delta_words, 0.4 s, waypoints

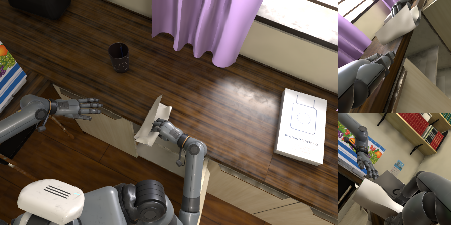R -10 1098 440, -63 67 39, -53 -74 41, 2, tips 17 35 124, 24 53 126, 6 53 125, -13 52 121. L -342 1107 505, 17 97 16, -95 20 -23, 28, tips 58 -103 74, 33 -142 96, 6 -153 101, -22 -144 97. Camera 1883, 5 90 43, 100 -5 0

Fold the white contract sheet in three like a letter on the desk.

R right 0 tipaway 0 close 2t501511498i499491498m500495498r500495500 L right 0 close 1t500500499i500500500m500500500
